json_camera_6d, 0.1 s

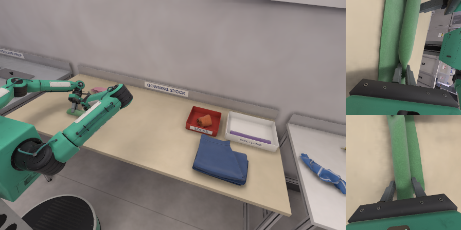R -575 25 1317, -22 51 83, 31 -77 56, 47. L -738 -26 1357, -5 96 -26, -14 -26 -96, 10. Base. Camera 901, 7 -78 -62
{"right": {"position": [-0.575, 0.025, 1.317], "rotation": [-0.925, -0.379, -0.017, 0.305, -0.772, 0.558], "gripper": 0.047}, "left": {"position": [-0.738, -0.026, 1.357], "rotation": [0.990, 0.010, -0.143, -0.135, -0.263, -0.955], "gripper": 0.010}, "base": [0.000, 0.000, 0.000]}

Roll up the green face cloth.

{"right": {"position": [-0.575, 0.025, 1.316], "rotation": [-0.928, -0.373, -0.014, 0.304, -0.775, 0.555], "gripper": 0.042}, "left": {"position": [-0.738, -0.026, 1.357], "rotation": [0.990, 0.010, -0.142, -0.134, -0.266, -0.955], "gripper": 0.007}, "base": [0.000, 0.000, 0.000]}
